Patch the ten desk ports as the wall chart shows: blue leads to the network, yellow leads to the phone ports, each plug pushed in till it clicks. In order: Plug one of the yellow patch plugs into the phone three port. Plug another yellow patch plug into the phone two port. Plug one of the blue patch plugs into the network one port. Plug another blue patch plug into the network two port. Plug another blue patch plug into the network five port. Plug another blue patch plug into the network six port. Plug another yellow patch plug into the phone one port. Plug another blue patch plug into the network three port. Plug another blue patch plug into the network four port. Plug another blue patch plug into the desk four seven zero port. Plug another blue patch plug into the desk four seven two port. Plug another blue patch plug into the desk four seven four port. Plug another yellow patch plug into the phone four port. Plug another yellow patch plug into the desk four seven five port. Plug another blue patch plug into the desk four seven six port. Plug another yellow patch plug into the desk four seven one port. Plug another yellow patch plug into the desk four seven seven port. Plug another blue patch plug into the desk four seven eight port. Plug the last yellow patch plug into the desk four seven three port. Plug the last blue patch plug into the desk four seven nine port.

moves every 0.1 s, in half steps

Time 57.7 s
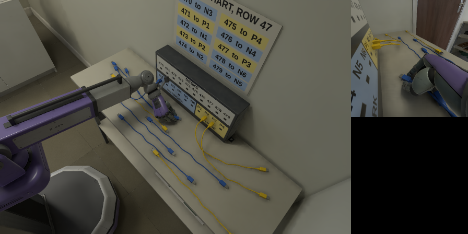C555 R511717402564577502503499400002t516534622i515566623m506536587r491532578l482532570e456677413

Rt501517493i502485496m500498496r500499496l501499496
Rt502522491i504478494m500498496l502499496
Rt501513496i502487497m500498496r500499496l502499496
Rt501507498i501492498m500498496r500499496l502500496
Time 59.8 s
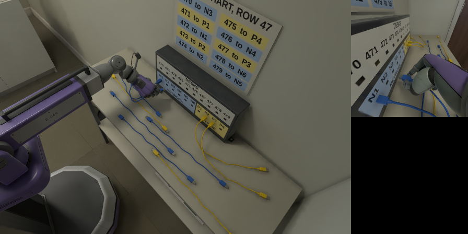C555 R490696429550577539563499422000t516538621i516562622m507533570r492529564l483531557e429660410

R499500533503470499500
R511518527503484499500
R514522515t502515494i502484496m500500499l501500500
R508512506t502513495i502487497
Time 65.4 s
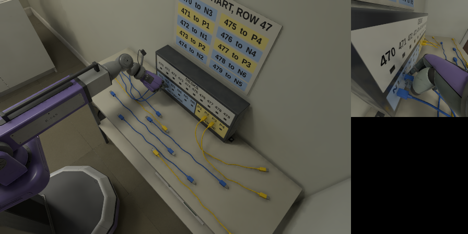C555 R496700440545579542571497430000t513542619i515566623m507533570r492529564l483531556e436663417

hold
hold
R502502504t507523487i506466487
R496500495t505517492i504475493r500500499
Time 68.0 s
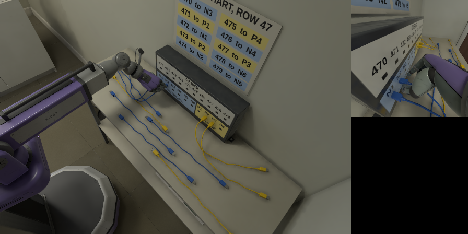C555 R493694435546579541569497428010t515527623i515567623m507537587r492531578l482532570e433659414

R463472448501536498500t500502499
R468496447501548498500
R474520449501554498500
R480532450501558498500
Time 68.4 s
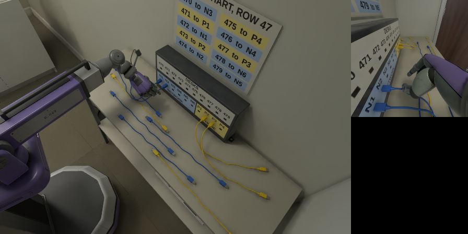C555 R488695423559577524541497409009t515528622i515567623m507537587r492531578l482532570e428658415

R482534452501560498500
R482536452501560498500
R482538452501558498500
R483536450502556501500
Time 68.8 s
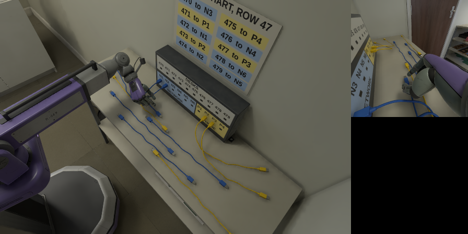C555 R484702413565576499500499400009t515528622i515567623m507537587r492531578l482532570e432665421

R485532451502554501500
R488524461502544501500
R490518472500532500500
hold
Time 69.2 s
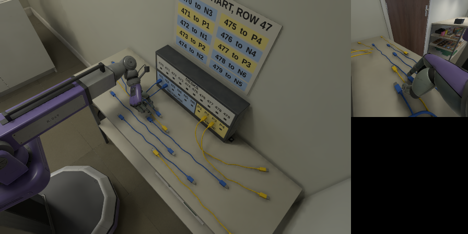C555 R481707405562576482473499404009t515528622i515567623m507537587r492531578l482532570e438669422

R499502494499506502500
hold
hold
R518508505503500499500t500498500i500502500
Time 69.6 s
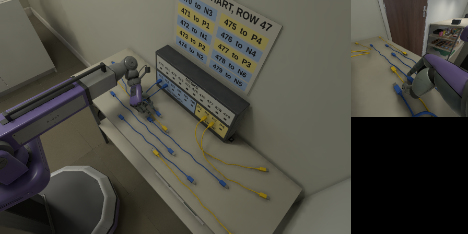C555 R482707405562577481472499404009t515528622i515567623m507537587r492531578l482532570e439669423

R535518512t500497500i500503500
R537526513502502501500
R526530508t501500500i499500500
R517530504t500501500i500499500
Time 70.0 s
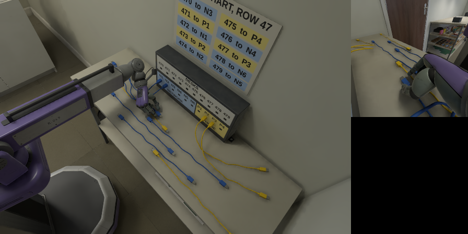C555 R488714408561577481471500404012t515526622i515569623m507537587r492531578l482532570e446673426

R510526500
R504516498
hold
hold
Rt500501500i500497500
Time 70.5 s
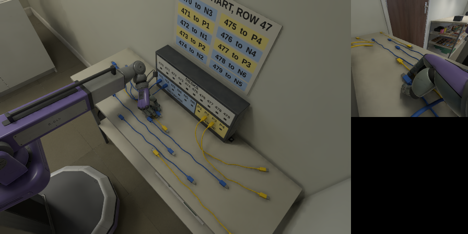C555 R489716408561577481471500404011t515527622i515569623m507537587r492531578l482532570e447677426

Rt500504500i501494499
hold
Rt500504500
Rt500504500i500501500
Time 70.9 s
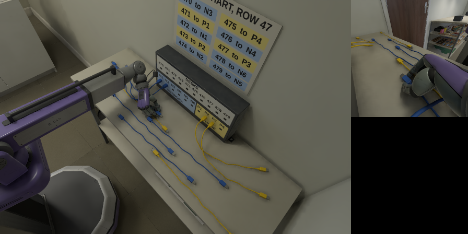C555 R489716408561577482471500404005t515530622i516563622m507537587r492531578l482532570e447677426

Rt499504500i499502500
Rt499505500
Rt499505500i499501501
Rt500499500i500503501
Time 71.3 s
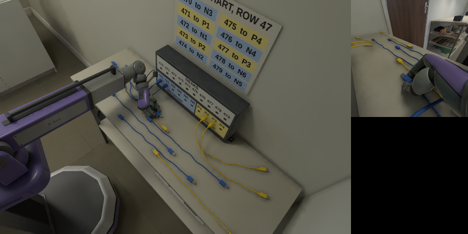C555 R489716408561577482471500404002t515534622i515566622m507537587r492531578l482532570e447677426

Rt500506498i500498500m500499499r500500499l500500499
Rt501512495i502490498m500498496r500499496l501500497
Rt501517494i502485497l502499496
Rt501508498i501493499m500498496r500499496l502499496
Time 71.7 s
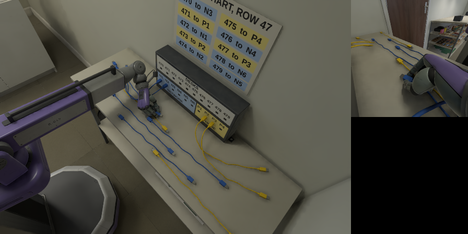C555 R489717408561577481471500404000t515538621i516564622m507535584r492531576l483531568e447677426

Rm500498496r500499496l502499496
R499496497t501506498i501492498m500498496r500499496l501499496
Rt501505498i501494499m500499496r500499496l501499496
Rt501504498i501497499m500499496r500499496
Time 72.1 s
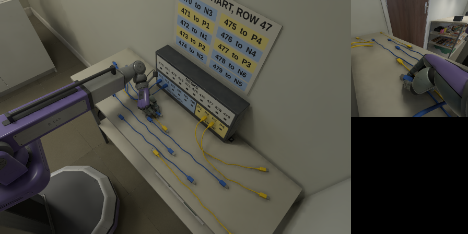C555 R489716408561577481471500404000t515538621i515564622m507533580r492530572l484530563e447676426

Rt501506498i501495499m500499496r500499496l500501498
Rt501507498i501493499m500499496r500499496l500501499
Rm500499496r500499496l500501499
Rm500499496r500500496l500500498
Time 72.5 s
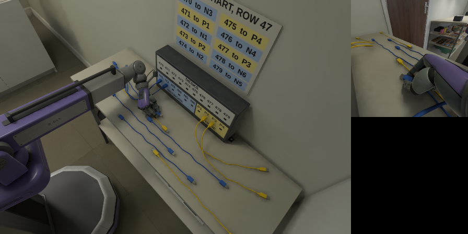C555 R489716408561577481471500404000t516538621i516565623m507532575r492528568l483530560e447676426

Rt501508498i501490498m500500497
Rt501509497i501491498m500500497r500500497l500500498
hold
Rr499500497
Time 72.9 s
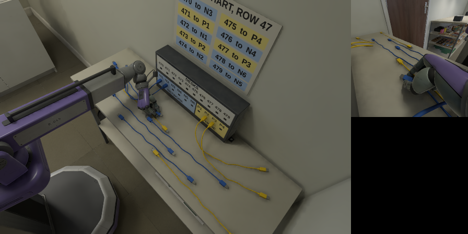C555 R489716408561577481471500404000t515538622i516564622m507532571r492528565l483530557e447676426

hold
hold
R499474502500492500500
R500452507500482500500
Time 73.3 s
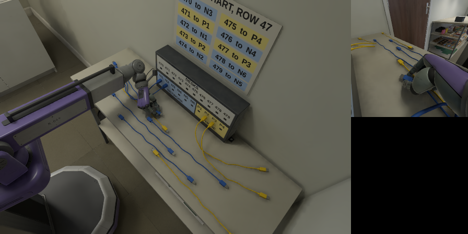C555 R489713408562577484475500403000t515538622i516564622m507532571r492528564l483531556e446675426

R511454502500468500500
R525468495501458498500t502511496i501491498m500501499r500501499
R533474491501452498500t502513495i501489497
R534474489500450500500t502515494i502486497
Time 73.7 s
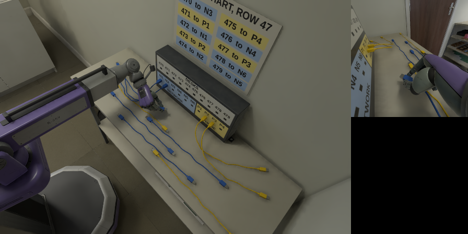C555 R494706409564577503504500400000t516539622i515564622m507533570r492529564l483531556e441669418

R535474488500452500500t502516493i502484496
R537474489501452498500t502518492i503481495
R537472489501450498500t502519492i503479494
R537472489501450498500
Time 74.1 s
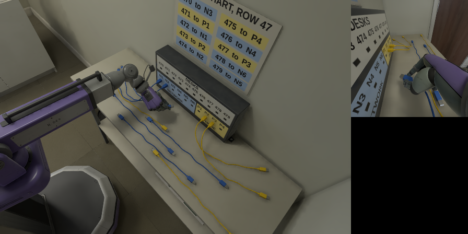C555 R502701408558577525539500408000t516539621i515564622m507533570r492529564l483531556e440664405

R537472489501450498500
R538476490501452498500
R541480494501454498500
R542488502501460498500
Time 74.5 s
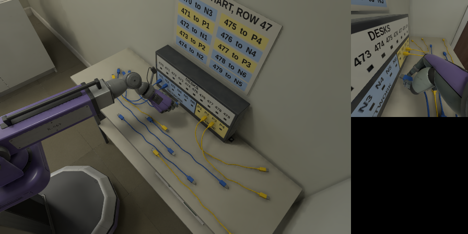C555 R510697408547577542567500425000t516539622i515564622m507533570r492529564l483531556e444660392

R537502510501476498500
R529514515501490498500
R515512510
R505504503t501513495i502486497
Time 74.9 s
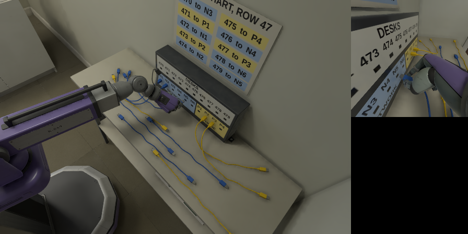C555 R515699411544577546572500431000t516539622i515564622m507533570r492529564l483531556e449662391

Rt500508497i501491498
Rt501508497
R499498497
Ri501491498
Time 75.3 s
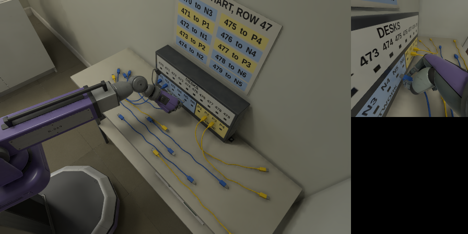C555 R515699411545577546572500431000t516539622i515564622m507533570r492529564l483531556e449662391

hold
R503498499498498503500
R505498503494494505500
R507498504494492505500
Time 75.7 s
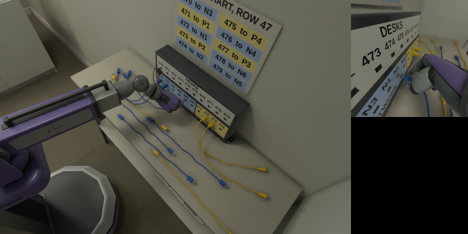C555 R515699411541579545574500432000t516539622i515564622m507533570r492529564l483531556e450661391

R507496504494494505500
R507498504495496504500
R505500506
R507500504499498502500
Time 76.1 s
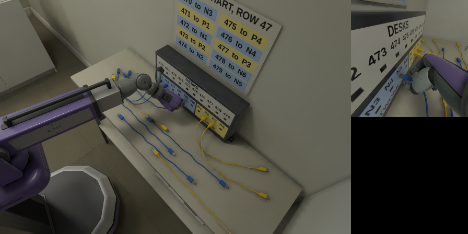C555 R516699413538581544575500434000t516539622i515564622m507533570r492529564l483531556e453660392

R508498506
R507498504
hold
Rt501511496i502489498
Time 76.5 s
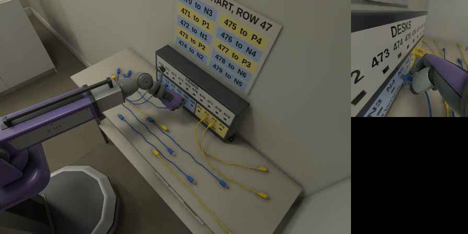C555 R517699413538582544576500435000t516539622i515564622m507533570r492529564l483531556e454660393

Rt501513495i502487497
Rt501515494i502484496
R502500504t503522489i504475492m500500501l501500501
R502502511t504530483i506467487
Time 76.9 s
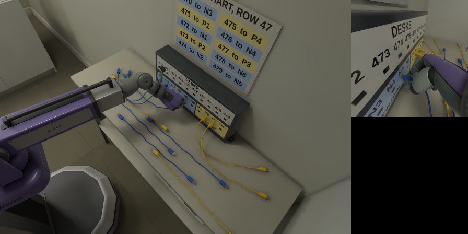C555 R518699413538582544576500435000t515539622i515564622m507533570r492529564l483531556e455660393

R504502515t505530483m500499500
R508502517i506466486m500500499
R511502520i506466487
R515502525
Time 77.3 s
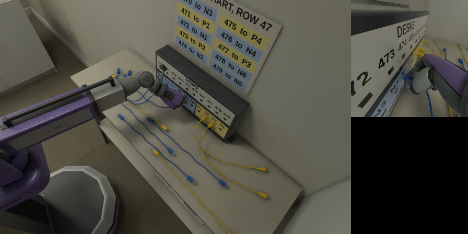C555 R519699416538582543575500434000t514542620i515566623m507533570r492529564l483531556e456660396

R514502522
hold
R509504516
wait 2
R501502506t507525487i506468489
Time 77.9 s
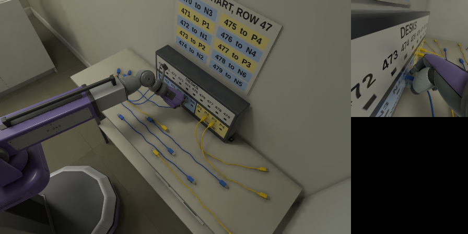C555 R520699416538582543575500434000t512542620i515566623m507533570r492529564l483531556e457660397

R497500498t505518491i504477493
R497500498t501506498i501492499
Rt499500500i500501500r500500499l500500499
Rt499499500r500500499l500500499
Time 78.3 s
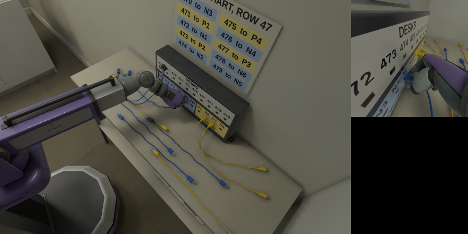C555 R519699416538582544576500435000t513541621i515569623m507533570r492529564l483531556e456660396

Rr499500500l500500501
Rt499499499i500499500r500500501l500500501
Rt499497500i500502500
Rt500490500i500505500m500500504r500500503l500500502
Rt501488501i500505500m500501506r500501506l500500508
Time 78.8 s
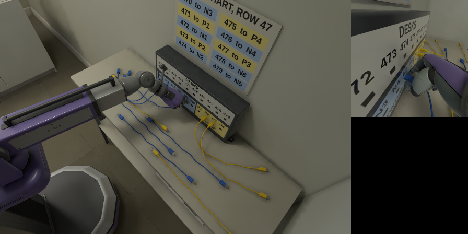C555 R519699416538582544576500435003t513535621i515572623m507533572r492529566l482530558e456660396

Rt502490501i500503500m500502511l500500506
Ri500499500m500501506l500501509
Ri500497500m500500507r499501503l500501505
R499498497i500497500m499501506r499501503l500502505
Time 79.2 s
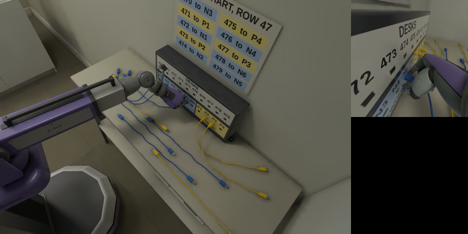C555 R519699416538582544576500435010t514527621i515572623m507534582r492530573l482531566e456660395

R504498493i500497500r499501503l500502504
R507498490i500497500r500501503l501501502
R506498492i500498500m500502502l501501502
Rr500500502
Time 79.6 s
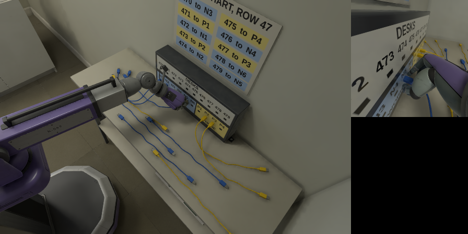C555 R520699415538582544576500435010t514527621i515569623m506536586r492532576l482532569e457660395

Rm500501501
Rr500500501l500500501
R498494496i500499500
R487474484500496500500t501501501
R473454469502488501500i500499500l501500501
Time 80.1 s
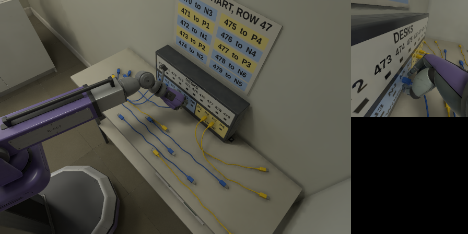C555 R518696413537582545577500436010t515527622i515568623m506536587r492532578l481532570e456659393

R462456457503470502500
R458472452504454501500
R459498458504444501500
R459516465504440501500
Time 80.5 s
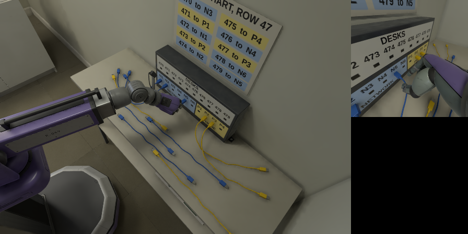C555 R509693405519581556594502465009t515528622i515567623m506536587r492532578l482532570e450654375

R462526467506440499500
R462530467507438500500
R462532467506438502500
R462530467504436501500
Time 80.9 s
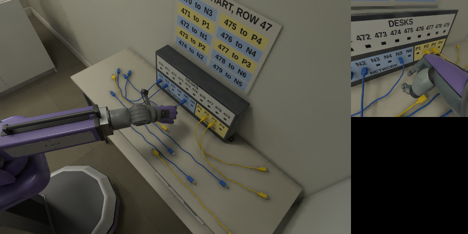C555 R500699399493579561600503508009t515528622i515567623m506536587r492532578l482532570e451660358

R461530469506436499500
R461528471506436499500
R464528475503438499500
R465528476503440499500
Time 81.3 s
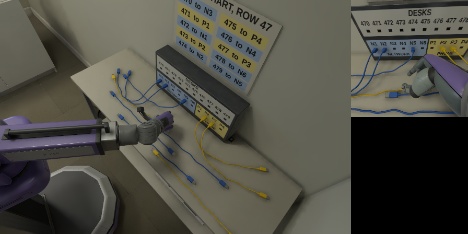C555 R491705393468578554586500550009t515528622i515567623m506536587r492532578l482532570e459666346

R472524481502450501500
R478518485502464501500
hold
hold
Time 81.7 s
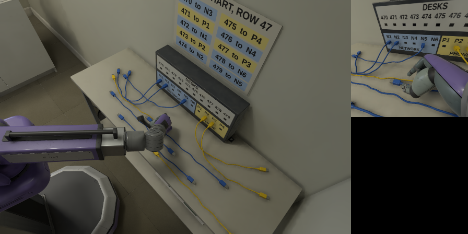C555 R487708390458577548574500567009t515528622i515567623m506536587r492532578l482532570e465669343

R498500499499498502500
hold
hold
hold
hold
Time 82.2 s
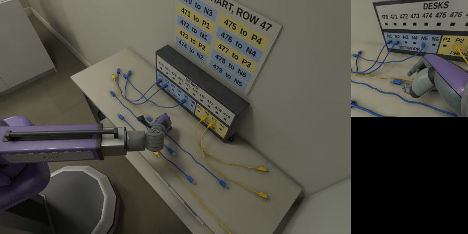C555 R487708390457577547574500568009t515528622i515567623m506536587r492532578l482532570e465669343

R489508512502496501500
R479518527503492499500
R476526532501492498500
R478528526500494500500t500502500i500497500
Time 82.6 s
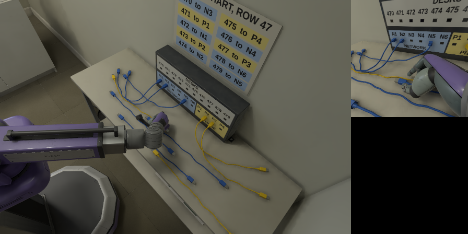C555 R483712395455577546571500571009t515528622i515567623m506536587r492532578l482532570e464672346

R483528518t500506498i500494499m500500499r500499499l501500500
R489524512t500502500i500498500m500500501r500499500
R494512505m500500501
R497504501l500501501
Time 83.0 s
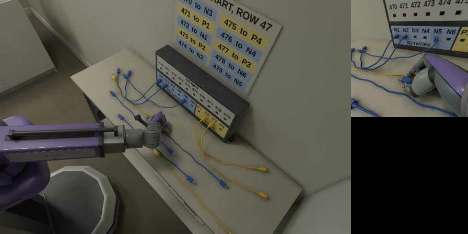C555 R481716398454577545570500571004t515531622i515564622m506536587r492531578l483532570e463676349

Rt500499500
Rt500502500i500499500r500500499
Rt500506499i501495499
Rt500506500
Rt500505500
